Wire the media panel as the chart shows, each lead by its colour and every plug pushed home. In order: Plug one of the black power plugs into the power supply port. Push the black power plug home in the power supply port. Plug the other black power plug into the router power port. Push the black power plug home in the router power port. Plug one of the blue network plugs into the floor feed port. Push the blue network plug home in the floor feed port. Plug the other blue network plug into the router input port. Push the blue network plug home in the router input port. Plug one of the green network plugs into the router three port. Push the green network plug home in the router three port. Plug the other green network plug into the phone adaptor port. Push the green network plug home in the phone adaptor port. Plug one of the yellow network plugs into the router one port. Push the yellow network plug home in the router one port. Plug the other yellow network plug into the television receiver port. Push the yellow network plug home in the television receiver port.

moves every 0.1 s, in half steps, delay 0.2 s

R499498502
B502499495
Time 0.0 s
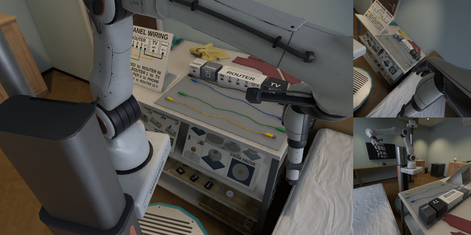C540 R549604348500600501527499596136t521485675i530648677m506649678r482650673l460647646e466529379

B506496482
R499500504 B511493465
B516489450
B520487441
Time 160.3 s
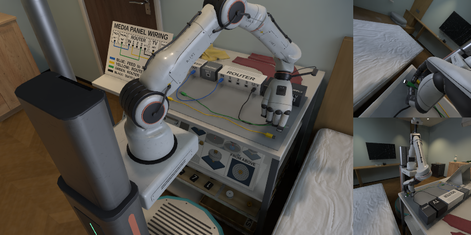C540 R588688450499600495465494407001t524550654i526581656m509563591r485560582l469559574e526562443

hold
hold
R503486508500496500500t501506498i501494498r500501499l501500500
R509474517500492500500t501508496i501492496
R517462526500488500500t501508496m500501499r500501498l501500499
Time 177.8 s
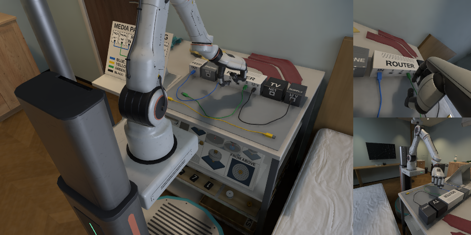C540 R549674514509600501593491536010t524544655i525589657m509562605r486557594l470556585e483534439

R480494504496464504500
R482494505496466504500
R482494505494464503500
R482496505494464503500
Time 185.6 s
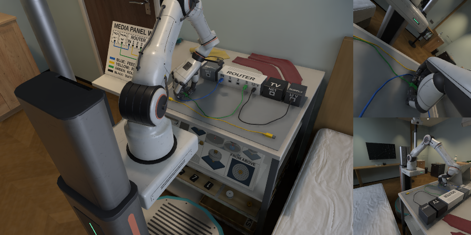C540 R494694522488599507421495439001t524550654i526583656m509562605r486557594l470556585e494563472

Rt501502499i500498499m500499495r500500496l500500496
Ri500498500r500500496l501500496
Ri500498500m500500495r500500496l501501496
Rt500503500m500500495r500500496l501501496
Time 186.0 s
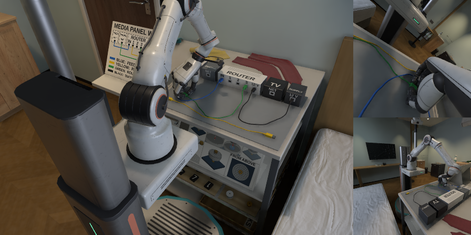C540 R494695522488599508421495439001t524550654i526582655m509561602r486557591l470556582e494563472

hold
R500496497m500500496r500501496l500501497
R500490497
R500484497i501497499m500501497r500501497l500501497
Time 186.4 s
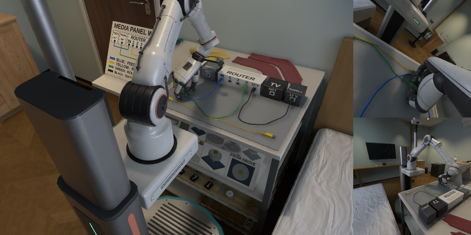C540 R494694522488599508421495439000t524550654i526582655m509561596r486557586l470557578e494563472

R500480497m500502498r499502498
R500478497t500501500i500498500m500501500r499502499l501500500
R500478497m500500502r499501501l500500502
R500478497t501502499r500500502l500499502
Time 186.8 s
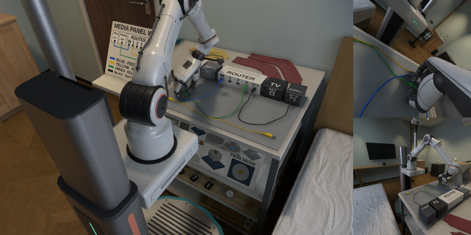C540 R494691522488599508421495439001t524550654i526582656m509563593r486559583l470558575e493561470

R499480499i501497499m500500502
R500484500
R500490500
R501494499
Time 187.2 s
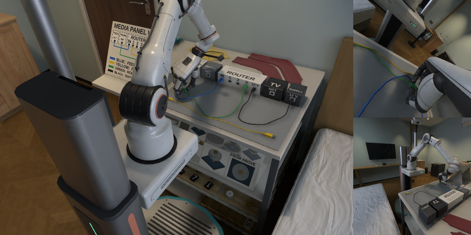C540 R493687522488599508421495439001t524550654i526582657m510562595r486559585l469557577e492559469

hold
R500498497
Rm500500501r500500501l501500501
R500498497500502500500t500503499
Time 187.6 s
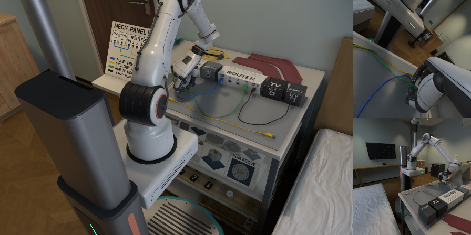C540 R493686522488599508421495439001t524550654i526582657m510563596r486559585l469557577e492558469

R501500496500506500500t500504499i500496498m500500499r500500499l501500499
R504500496500512500500m500500497r500501497l500501498
R510500495500518500500m500501496l500501497
R511498497500524500500t501504498r499501497l500501498
R513498498501530501500t501505498i501495498m500501498l500501498
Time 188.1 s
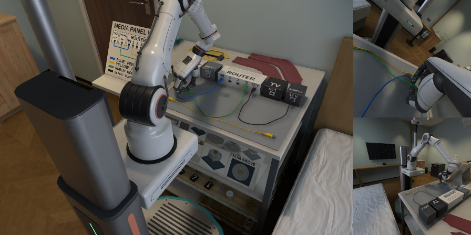C540 R495687522489599508415495448001t524550655i526582656m510563593r486560583l469558575e493558467

R516498501501534501500m500500498r500501498
R519500503501534501500t501506497i501494497m500500498r500501498
R520498505500534500500t501507497i501493497l501500499
R520498507500534500500t501508497i501492496m500500499
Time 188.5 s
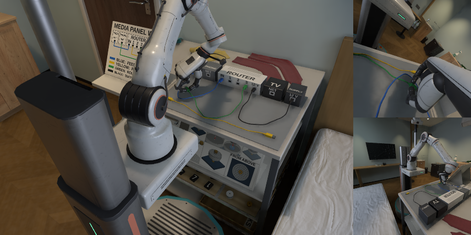C540 R498687523491599511405494468001t524551654i526581656m510564590r486561581l469559573e496556464

R522500512501534501500t501509496
R522500514501534501500
R522498517501534501500
R524498521500532500500r500501499
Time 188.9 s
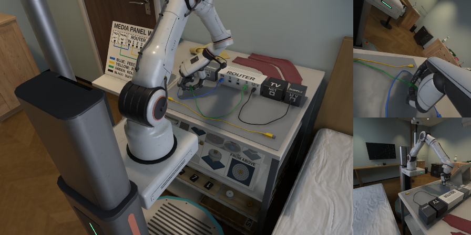C540 R503687526493599513400494497000t524551654i526581656m510564590r486561580l469559573e499555461

R525500523500532500500
R525498523503534500500
R525496526503534500500
R525494526501534499500
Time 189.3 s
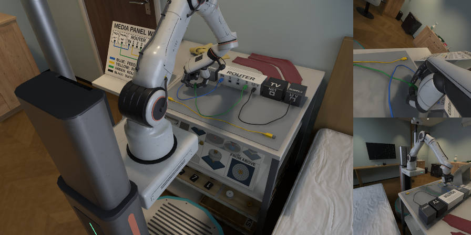C540 R508687532496599514403493523000t524551654i526581656m510564590r486561580l469559572e501554459

R526496528501534499500
R524496530503534500500
R521496530503532500500
R523498531501524499500
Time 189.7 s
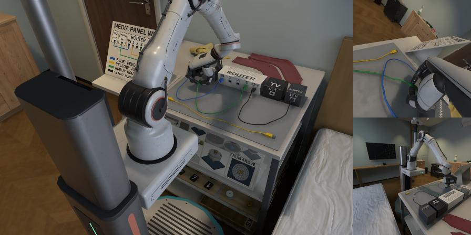C540 R514687539500599514412493547000t524551654i526581656m510564590r486561580l469559572e502554458

R524500530501514499500
R521502527t502507497m500501499
R515502522t502506498i501494497
R508500512i501495498
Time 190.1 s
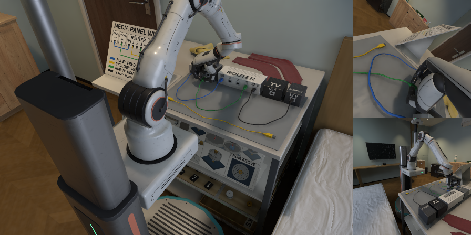C540 R519687546501599514417493555000t524551654i526581656m510564589r486561580l469559572e504556460

Rt501504499i501497499
Rm500499501
hold
Ri500496498r500500501
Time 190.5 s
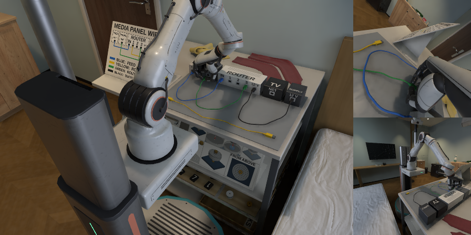C540 R519688547501599515417493555001t524550655i526581657m510564589r486561580l469559572e504557461

hold
hold
R503496503
R506496508
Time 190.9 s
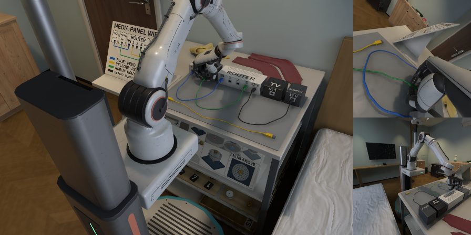C540 R519688547502599515417493555001t524550655i526581657m510564590r486561580l469559573e504557461

R506498508
R505498507
R503498503
hold
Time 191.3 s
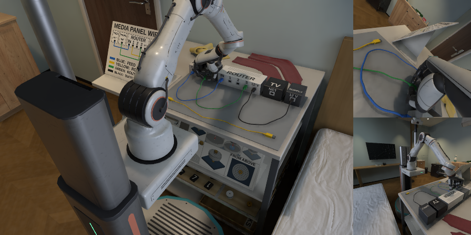C540 R521687549502599515417493555001t524550655i526581657m510564590r486561580l469559573e505559462

hold
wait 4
R500498500
R500498503
R502498504
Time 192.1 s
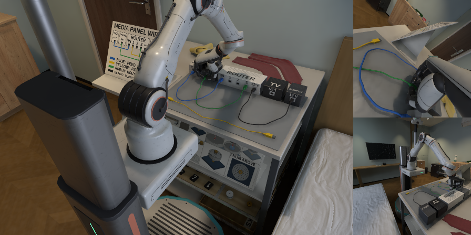C540 R521687549502599515417493555001t524550655i526581657m510564590r486561580l469559573e505559462

R503496506
hold
Rt500506497i501495497r499500499
Ri501494497
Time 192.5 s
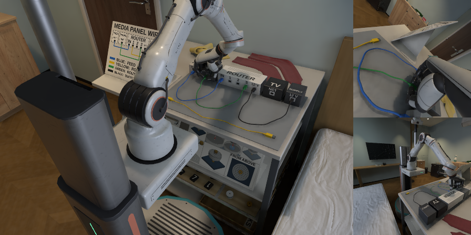C540 R521687550501599515417493555001t525550655i526581657m510564590r486561580l469559573e505559462

Rt500507497i501493497
Rt500508496i501493496
Rt500509496i501492496
Rm500501499
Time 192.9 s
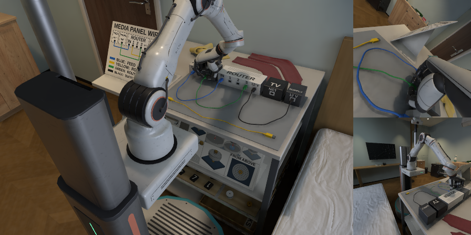C540 R521687550502599515417493555001t525550655i526581656m510564590r485561580l469559572e505559462

hold
hold
R504498501
R506498503
R506496503506500497500
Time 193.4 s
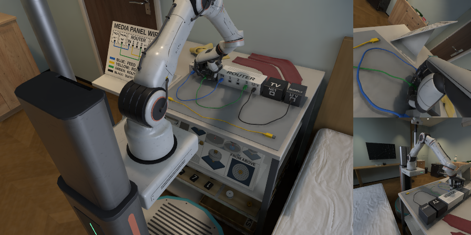C540 R521687550502599515417493555001t525550655i526580656m510564589r485561580l469559572e505560462

R501496501511500494500
R501496501515500489500
R503498500518500486500
R503496503518500486500
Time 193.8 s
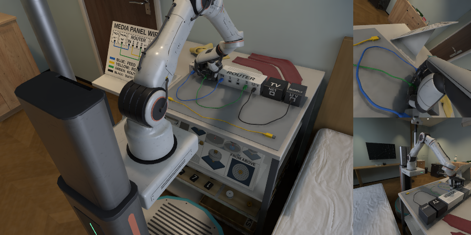C540 R522687551506598521416493554001t525550654i526581656m510564589r485561580l469559572e504557461

R503496503518500486500
R504496504516500488500
R504498501514500491500t499508497i501493497l500501500
hold
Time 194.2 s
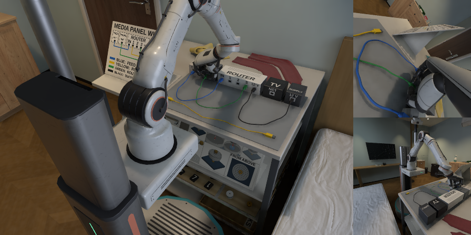C540 R522687552515593533416494553001t525550654i526580656m510564589r485561580l469559572e502554458

Rt499509496i501492496
R504496504
hold
hold
R501496499t500504498i501496498
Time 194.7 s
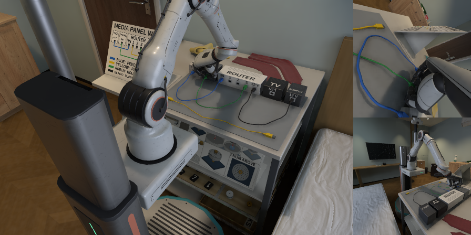C540 R523687552517592536416495553001t525551654i526580656m510564589r485561580l468560572e502553458

R500496497t500500501i500499500
R498498496t500499500i500501500
Rt500498500i500502500
R498500493500502500500t500498499i500502499
R494500489497504500500t500497500i499502500
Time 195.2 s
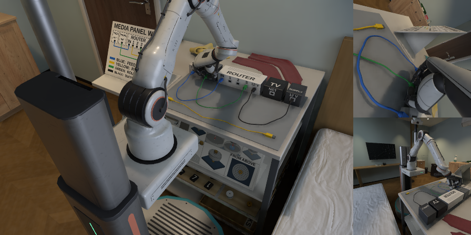C540 R522687552517592536416495553003t525549655i526582656m510564589r485561580l468560572e502553457

R492502488t500498500i499502500
R492502488497502500500t500499500i500502500m500499502r500499501l500499501
R494502489496504502500i500502500m500499507r501497504l501497504
R492500490m500497510r501496506l502496506
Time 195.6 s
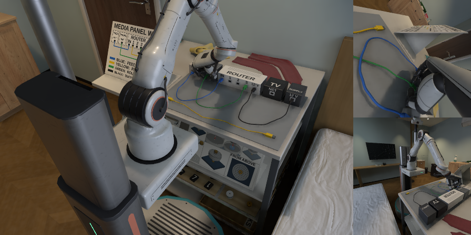C540 R521688550518592535417495555007t525546655i525585656m510564589r485561580l468560572e501552457

Ri500501501m499498511r500498508l501499506
R498498496500502500500m499500508l501499504
Rm500500503r500500503
Rm500500503r500500503l501500502
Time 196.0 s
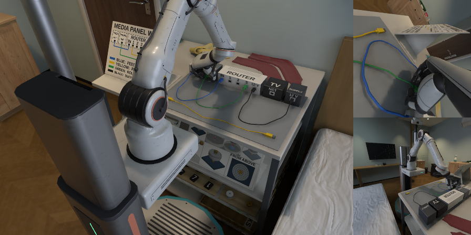C540 R520688548518593533418496557006t525546654i525587656m509561601r486557588l469556579e500551456

Rr500500503l500500502
Rr500500503l500500503
Rt500503500i500497500m500501501r500500503l501500503
R501498501t499505500i500495500l501500502
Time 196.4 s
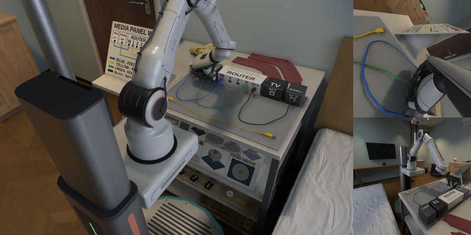C540 R520688548518593533418496557006t525546654i525587657m509561605r486557593l469556583e500551456

R503498503i500495500r500500501
R501498501t500503500i501495500
Rt500498500i501495500
Ri500495500
Rt500504498i500495497m500500498r500500498l500500499
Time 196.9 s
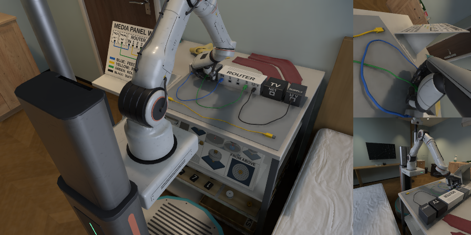C540 R521688549518593533418496557000t524551655i526581657m509562605r486557594l470556585e500551457

Rt501510496i501493495m500499495r500500496l500500496
Rt501510496r500500496l501501496
Rt501510496i501493496m500500495r500500496l501501496
R501498501t501510496i502491495m500500495r500500496l501501496
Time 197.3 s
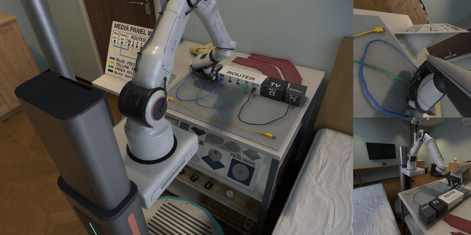C540 R520688549518593533418496557000t525553653i526577655m509561601r486557590l470556581e500551457

R503498503t501511495i502489494m500500496r500500496
R504498504t502513494i503487493m500500496r500501496l500501497
R506496505t502515493i503485492m500500496r500501496l500501497
R507496507t502517492i503484491m500500496r500501496l500501497
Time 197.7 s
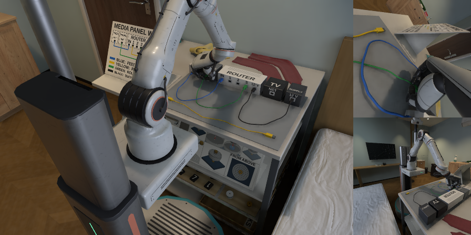C540 R520689549518593533418496557000t525554653i527576655m509562595r486557585l470557577e500551457

R509496508t501518492i502483491m500501496r499501496l500501497
R509494508r499501497
R509494508m500502498r499502498l500501498
R509496508
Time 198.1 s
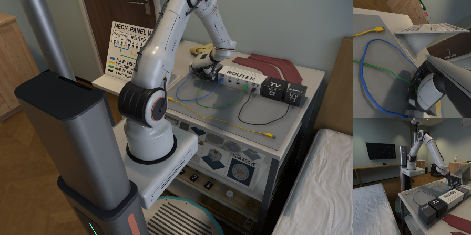C540 R521688550518593533418496557000t525554653i527576655m509563590r486558581l469559573e500552457

R510496509t502519491i503483490r500502499
R512496514
R514496515
R514494515
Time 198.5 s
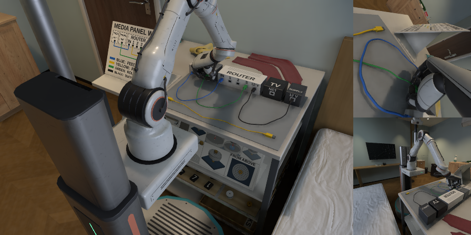C540 R521689550518593533418496557000t526555653i528576655m509564589r486560579l469559572e501552458

hold
hold
R513496512
hold
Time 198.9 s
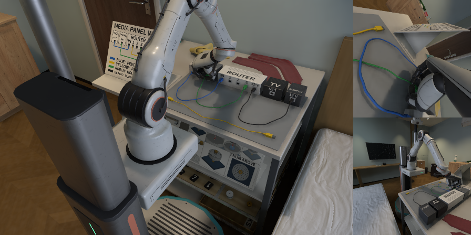C540 R521689550518593533418496557000t526555653i528576655m509564589r486560579l469559572e501552458

hold
R509494508
R507494504
R504496501
R501496499
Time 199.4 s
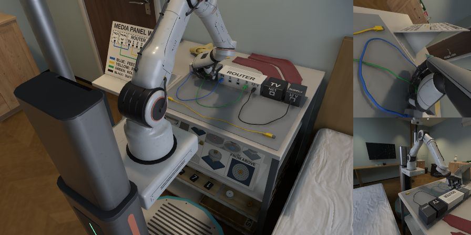C540 R521688550518593533418496557000t526555653i528576655m509564589r486560579l469559572e501552457

R500496497
R497496494
Ri503481489
hold
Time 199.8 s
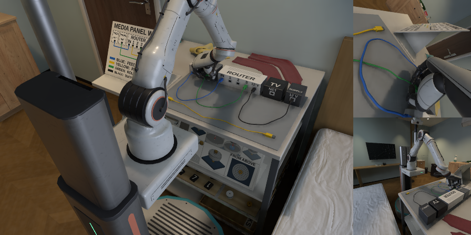C540 R521688550518593533418496558000t525555653i528576656m509564589r486560579l469559572e500551457

hold
Rt502516492i503485491m500500499r499501499
Rt502512495i503488494m500501498r499502498l500501499
Rt501509496i501491495
Rt501511495i500489494r500501500
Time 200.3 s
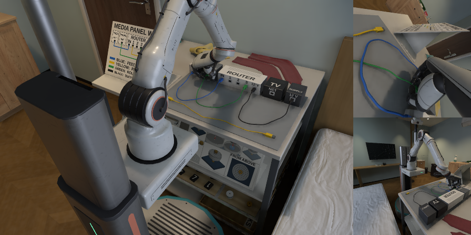C540 R521688550518593533418496557000t525555654i529576657m509564588r485561579l469560571e500551457

Rt502513493i501487492m500500501r500500501l501499501
Rt502513494
Rt502510495i502490494
Rt501509496i501492495m500499501l500500501
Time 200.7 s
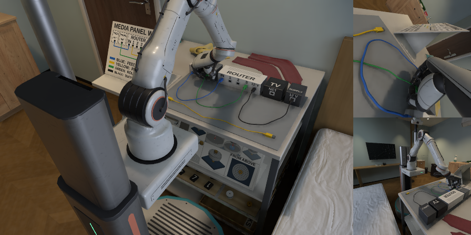C540 R521688549518593533418496557000t524554654i527576657m509565588r486562579l469560571e500551457

R500498497t501501498i500500497m500498507r500500504l501499502
Rt500493500i498509499m499499511r501495508l501497507
Rt500490501i498512500m499499514r500496512l501496510
Rt500490502i498511501m500497507l501498508
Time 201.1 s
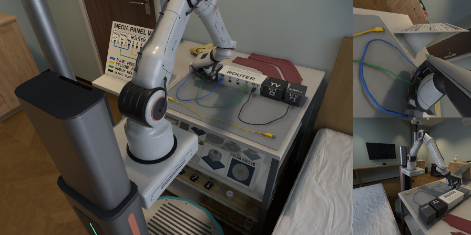C540 R521688549518593533418496557000t524553653i527579655m509563595r486560584l469558575e500552457

Rt500495501i499505501m500499505r500500506l501499505
Rt500499500
Rm500501502l501500502
Ri500499500l500500501
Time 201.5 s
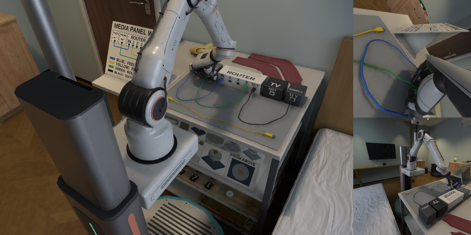C540 R521688549518593533418496557010t524544655i525589657m509561605r486557594l470555585e500551457

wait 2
R500494497
R498488496
R497482494
R494478492
R494470492
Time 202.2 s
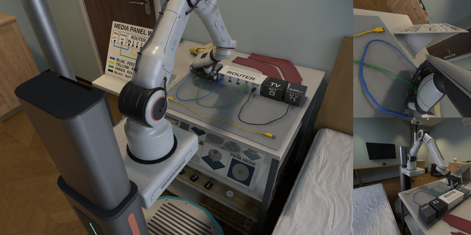C540 R521686549518593533418496557010t524544655i525589657m509561605r486557594l470555585e500550456

R495472493
hold
hold
hold
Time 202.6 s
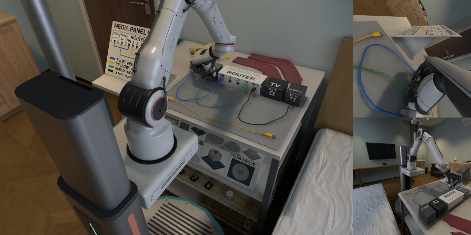C540 R520682548518593533418496557010t524544655i525589657m509561605r486557594l470555585e498547453

hold
R494494495500494500500
R488492489497488500500
R481490485496482502500
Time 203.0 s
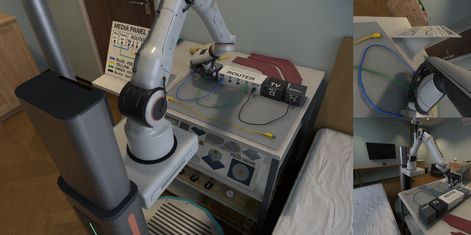C540 R520682548518593533418496557010t524544655i525589657m509561605r486557594l470555585e498547453

R475490483496476502500
R472488480496470502500
R469488478494468503500
R466490475493466505500
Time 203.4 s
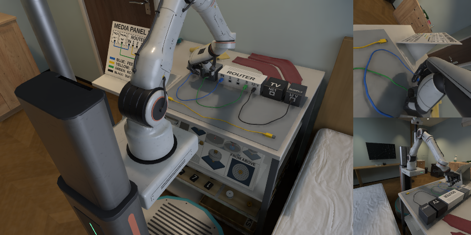C540 R514679544511594533409497540010t524544655i525589657m509561605r486557594l470555585e497547453

R465492474494466503500
R466494475493466502500
R466494478493466502500
R469494478493468502500
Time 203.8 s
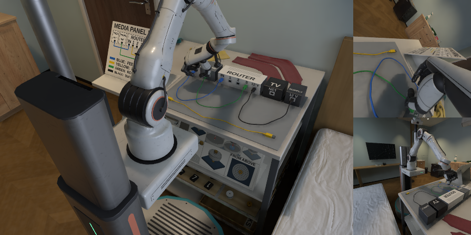C540 R506678539502595531401497516010t524544655i525589657m509561605r486557594l470555585e497547454

R469496475493468502500
R468498476493466502500
R466502475494466500500
R467504473493466499500
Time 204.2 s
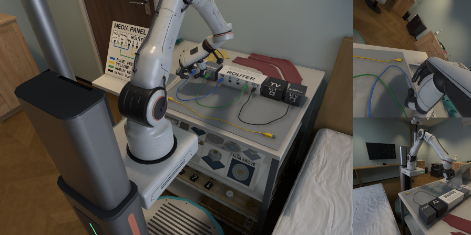C540 R500677534495596526400496494010t524544655i525589657m509561605r486557594l470555585e495549457

R464504471494466497500
R464504471494468497500
R464502471493468499500
R463504472493466499500
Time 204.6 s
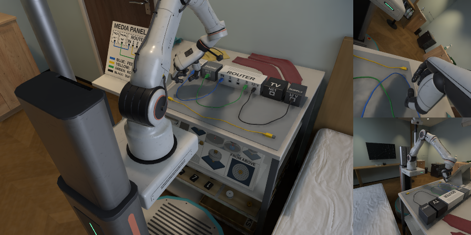C540 R493678528490597521405497469010t524544655i525589657m509561605r486557594l470555585e492549460

R463510472496466499500
R466512472496468499500
R467512471494468497500
R469514475494466497500
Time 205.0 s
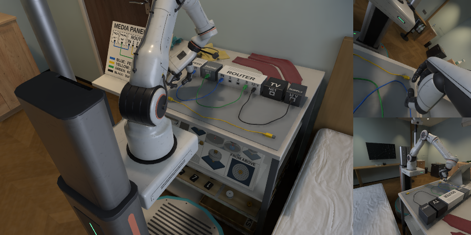C540 R485680522487598514416497447010t524544655i525589657m509561605r486557594l470555585e488550463

R471516479493466499500
R474514484493470499500
R479514487496476499500
R487520488499486499500
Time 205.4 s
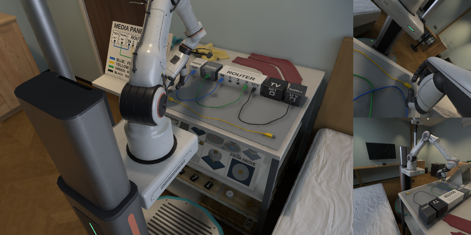C540 R478684516486599506434495425010t524544655i525589657m509561605r486557594l470555585e483553467

R491524489
R495516493
R498504496500500500500
hold
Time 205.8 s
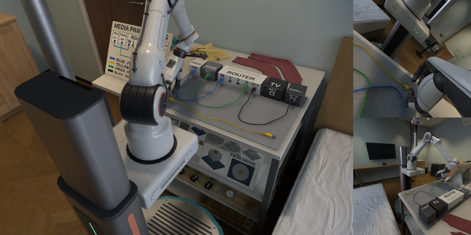C540 R476688515486599504439495421010t524544655i525589657m509561605r486557594l470555585e481555469

hold
hold
R497506500
R496514502500502500500
R496518502
